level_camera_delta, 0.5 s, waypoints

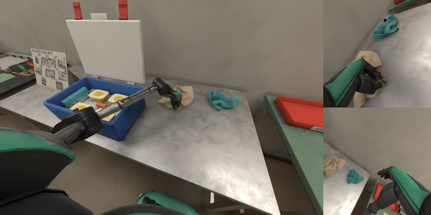R 372 -44 319, 0 100 0, 34 0 94, 96, tips 15 -12 123, 21 106 124, 4 106 125, -13 107 122, -28 104 102. L 72 475 486, 0 100 0, -74 0 -67, 1, tips 15 -36 125, 25 -52 126, 4 -53 126, -13 -47 122, -27 -49 110. Base. Head 20 40. Camera 1333, -2 71 71, 100 3 0

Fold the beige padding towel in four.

R500500500 L479501464499514500499t504469486i494516493m501509495r500500500l500500500 B500500500
